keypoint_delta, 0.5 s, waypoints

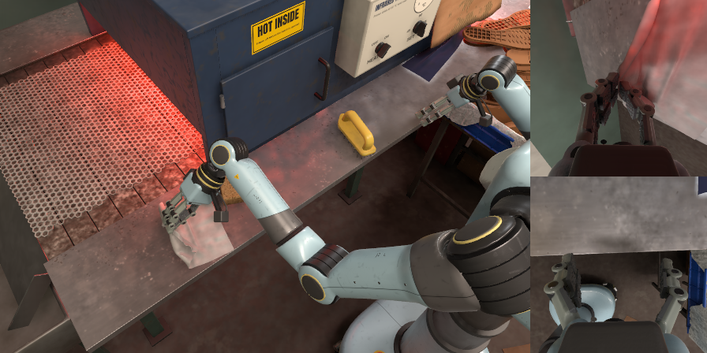R 485 871 873, -28 89 37, 79 -1 61, 104. L -221 852 485, -62 70 -35, 62 71 33, 2. Camera 934, 0 81 59, 100 0 0

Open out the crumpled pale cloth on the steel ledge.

R499499501502502497502502497 L499500500497496498503502501
